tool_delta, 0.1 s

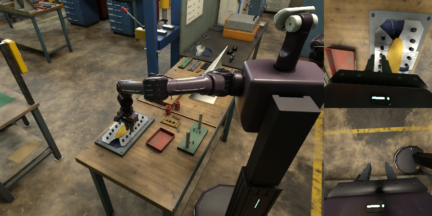R 893 751 1099, 17 98 -9, -46 0 -89, 40. L -200 873 882, 0 100 0, -85 0 53, 19. Base. Camera 1826, -1 63 77, 100 2 0

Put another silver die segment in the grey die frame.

R501500500500500500500 L461473490500500500500 B500500500
